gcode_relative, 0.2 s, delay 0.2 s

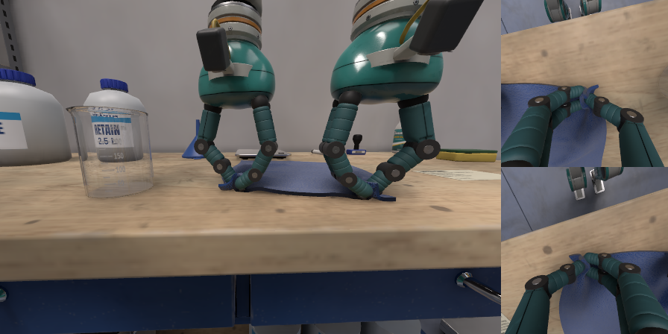R 362 -139 915, 1 0 -100, 24 97 0, 0, tips 0 -8 141, 12 8 144, -12 7 144. L 398 5 915, 0 0 -100, 24 97 0, 0, tips 0 8 142, 12 -8 144, -12 -8 144. Camera 188 -3 965, 98 -4 -17, -4 -100 0

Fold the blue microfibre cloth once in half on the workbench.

T1 G91 G1 X-0.3 Y0.0 Z6.3
T2 G91 G1 X-0.1 Y-0.3 Z6.1
